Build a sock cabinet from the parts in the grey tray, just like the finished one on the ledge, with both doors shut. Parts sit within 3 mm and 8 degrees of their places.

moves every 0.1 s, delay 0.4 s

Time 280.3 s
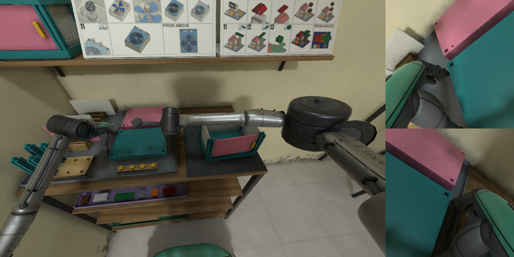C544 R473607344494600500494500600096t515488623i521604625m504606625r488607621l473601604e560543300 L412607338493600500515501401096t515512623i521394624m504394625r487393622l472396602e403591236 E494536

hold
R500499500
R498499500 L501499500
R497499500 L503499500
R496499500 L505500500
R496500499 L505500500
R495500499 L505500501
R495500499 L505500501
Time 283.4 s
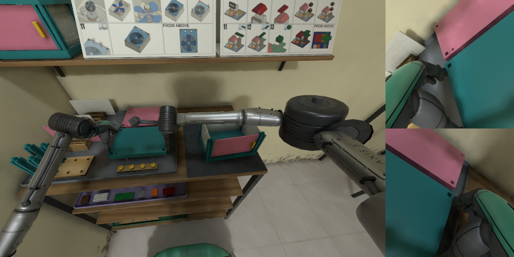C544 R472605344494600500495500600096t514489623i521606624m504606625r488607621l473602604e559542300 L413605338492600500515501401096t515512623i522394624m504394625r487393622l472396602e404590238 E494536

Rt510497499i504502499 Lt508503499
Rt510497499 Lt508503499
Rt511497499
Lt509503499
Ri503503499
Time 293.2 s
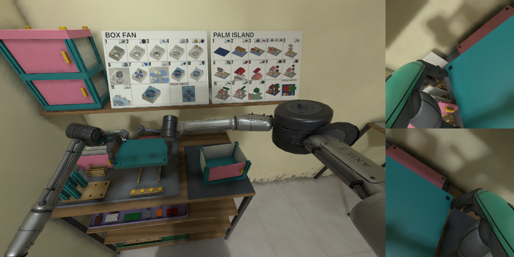C538 R471609356493600499496500600096t514492623i521598626m504606625r488607621l472603603e554540305 L412609349492600499515500401096t514509623i521394624m504394625r487393622l472396602e406592248 E494536

Rt503500500 Lt505501499
Rt505499500
R498499498t503500500 L506499500t501501500
R501499498 L509499500t505501500
R506499499t505500500 L515499500t504500501
R512498500t504500500i504499500 L520499500t506500500
R520498500500498500500t501500500 L526499500i504496499
R527498500t503500500i503498501 L530499500500500500500
R532499501t505500501i503496502 L535499500t503501500i504497499
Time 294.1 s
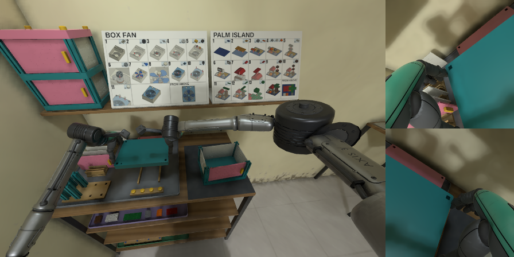C538 R473609356493600499496500600095t514492623i521598626m504606625r488607621l472603603e556540304 L415609349492600499516500401096t513508623i521394624m504394625r487393622l472396602e407593248 E494536

R536499502500498501500t504500500i503496501 L537499500t502501500
R538499502t501500500i503497500 L539499500500500499500
R539499502500498500500t503500500i502500500 L539498500i502499500
R539499502500498500500t500497501i502507498 L538498500500499500500t502503500i501500500
R540499503500498500500t499496500i501511497 L537499500t499504500i501501500
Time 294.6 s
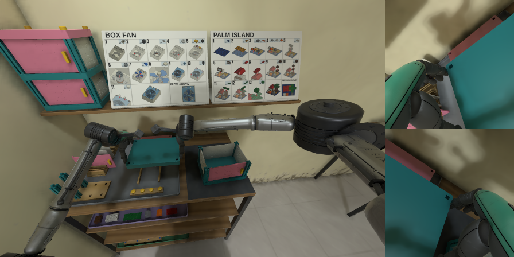C538 R489609357493600499494500600094t517492623i522595627m504606625r488607621l472603603e570539302 L430609349492600499516500401096t515507623i523392623m504394625r487393622l472396602e413594251 E494536

R540500503t500496500i499511497 L536500500t499504500i498502501
R537500503499499500500t498498500i498510497 L539499500500499500500t501503500i497502501
R534500502 L541499500t499501500
R533500502500499500500 L542500500
R533500502500499500500 L542500501
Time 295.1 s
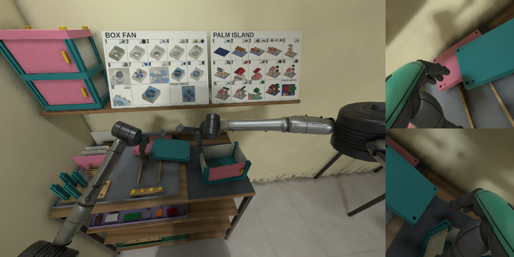C538 R507609358493600499492500600096t517488623i523598627m504606625r488607621l472603603e586537296 L447609349493600499518500402096t516511623i524393623m504394625r487393622l472396602e422596255 E494536

R533499502 L542499501500499500500
R533499502500499500500 L542500501
R532500502 L542499501500499500500
R531500502500499500500 L541500501
R530500501 L539500501
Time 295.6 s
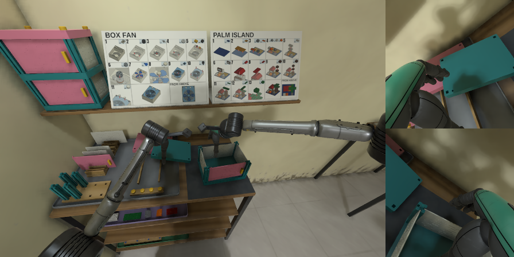C538 R525609359493600499490501600096t515488623i521603625m504606625r488607621l472603603e598537288 L468609349492600499519500402096t515512623i521395624m504394625r487393622l472396602e434595260 E494536

R527500501 L536500502500499500500
R525501502 L534500502
R523501502499499500500 L532501502
R521501502 L530502502
R519501502 L528501502500500499500
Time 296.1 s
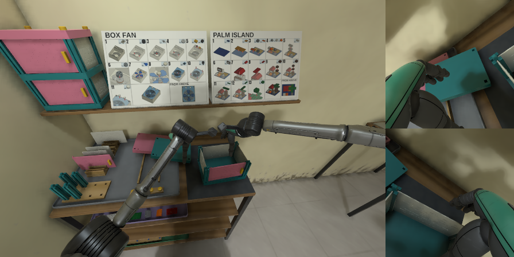C538 R540609360493600499489500599096t515488623i521603625m504606625r488607621l472603603e606536280 L489609350492600498521500402096t515512623i521395624m504394625r487393622l472396602e447592265 E494536

R517502502 L526501502
R514502501 L523502503
R511502501 L520502503
R507502501 L516502501
R504502500 L512502501
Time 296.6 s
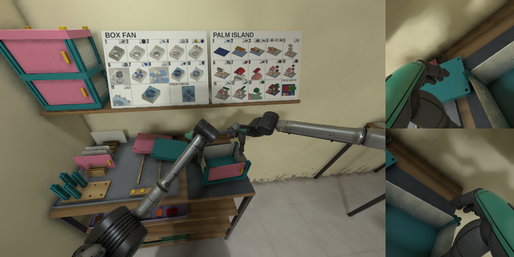C538 R551610361493600498488501599096t515488623i521603625m504606625r488607621l472603603e610537275 L504610351493600498521499402096t515512623i521395624m504394625r487393622l472396602e458588268 E494536

R500502499 L509502501
R497501499 L506501501
L503500501
hold
hold
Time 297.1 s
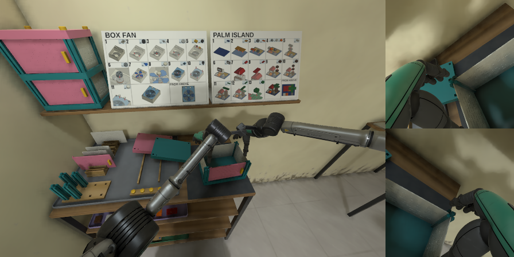C538 R554611361493600498488501599096t515488623i521603625m504606625r488607621l472603603e611537274 L512611352493600498521500402096t515512623i521395624m504394625r487393622l472396602e463584269 E494536

L500500499
hold
hold
R500500500
hold
hold
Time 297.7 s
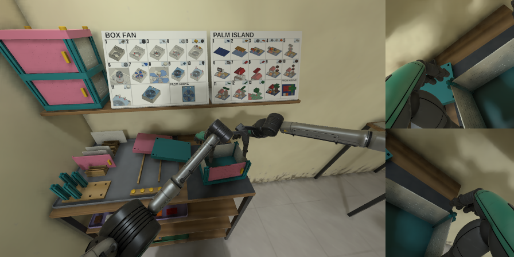C538 R554612361493600498488501599096t515488623i521603625m504606625r488607621l472603603e611537274 L513611352493600498521500402096t515512623i521395624m504394625r487393622l472396602e464584269 E494536

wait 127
Li499500500m500513500r500505501
Li497500500m500539491r500528499l501515506
Li495500499m501556468r501560477l505546502
Li495500499m502545454r502558452l507563477
Lm502522461r505532448l506546454
Li499497499r503507469l504517460
Lr500501493l501501482
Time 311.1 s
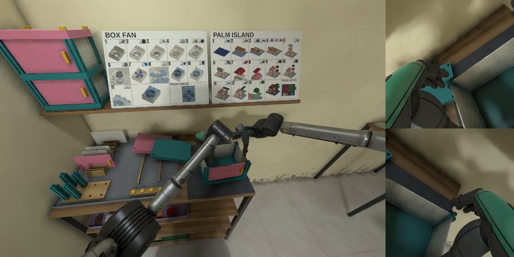C538 R554612361493600498488501599096t515488623i521603625m504606625r488607621l472603603e611537274 L513611352493600498521500402082t515512623i518395624m504435614r485428618l473416609e464584269 E494536

Lm500500498r500500498l500499494
Lr499500498l500499496
Ri499503499m500489500r500497501
Ri497503499m500461491r500475500l501489505
Ri495502499m501443468r501441480l504458503
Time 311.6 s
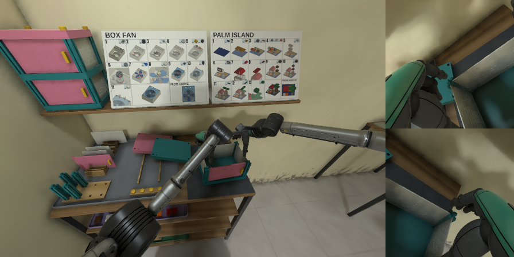C538 R554612361493600498488501599096t515488623i521603625m504606625r488607621l472603603e611537274 L513611352493600498521500402071t515512623i515395624m506457575r490461569l479462563e464584269 E494536

Ri495500499m502454452r502440454l507439480
Ri497500500m502478461r502464449l505451455
Rr501491466l502480457
Rm500499494l500499478
Rr500501496l501501494
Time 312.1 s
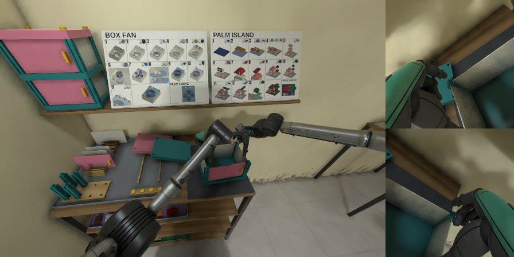C538 R554612361493600498488501599072t515488623i516605624m506545586r489542589l478547596e611537274 L513611352493600498521500402071t515512623i515395624m506456574r490460567l478461560e464584269 E494536

Rl501500498
Rl501500498
R499498499t500509502i500491502l500501497 L497499500t500497501i500504501
R498492500t500515502i500486502 L488496499t500491501i500509501e487503503
R494487501t500516501i500484501 L476493498t500489501i500511501e473504506
R484487505500501499500t500502500i500498500 L463491501500501499500t500489500i500513500e457503510
